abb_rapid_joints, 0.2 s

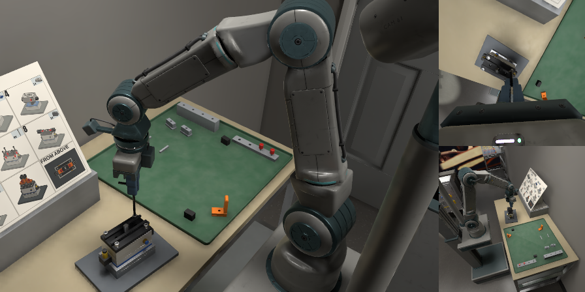R joints 2 12 22 120 -6 50 -4, 440 125 200, 0 0 -100, 46 -89 0, 4. Torso joints 505. Base. Camera -101 662 922, 41 -67 -62, -81 -58 8
MoveAbsJ [1.9,11.7,22.3,119.6,-5.6,49.7,-3.7], vmax, fine, tool0;
g_MoveTo 4.3;
Set_torso [505.2];
Set_base [0.0,0.0,0.0];

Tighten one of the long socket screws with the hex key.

MoveAbsJ [8.2,12.2,29.5,119.4,-7.6,50.2,-31.7], vmax, fine, tool0;
g_MoveTo 0.1;
Set_base [-0.1,0.1,0.0];
